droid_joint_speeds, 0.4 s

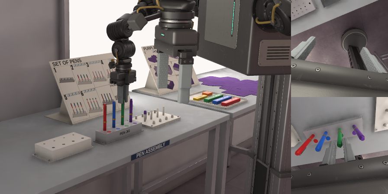R joints 71 82 -99 122 -67 -16 3, 307 -485 1010, 0 1 -100, -83 -56 0, 18. L joints -31 134 26 119 -60 25 148, 434 414 1270, 0 0 -100, 0 -100 0, 110. Torso joints 936. Base. Camera 730 1197 1465, -29 -93 -25, -96 29 3

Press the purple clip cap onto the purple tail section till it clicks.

[0.19, 0.14, 0.17, 0.22, -0.34, 0.15, 0.16, 0.77, 0.01, -0.01, -0.01, 0.01, 0.00, -0.01, 0.00, 0.00, 0.001, 0.000, 0.000, 0.000]
